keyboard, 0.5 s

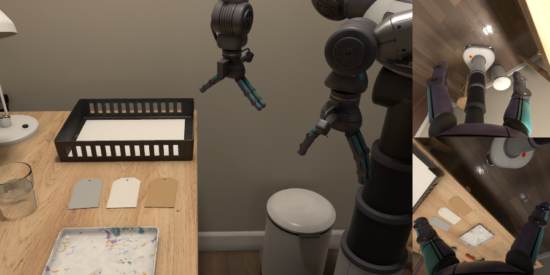R 52 347 756, 1 100 0, 82 -1 -57, 83, tips 0 -72 80, 8 70 83, -8 70 83. L 184 319 489, 0 100 0, -72 0 69, 83, tips 0 50 96, 8 -49 97, -8 -49 97. Camera 558, 0 49 87, 100 0 0

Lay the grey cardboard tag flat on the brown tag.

R> a133 r16 s31 k1 q30 l2
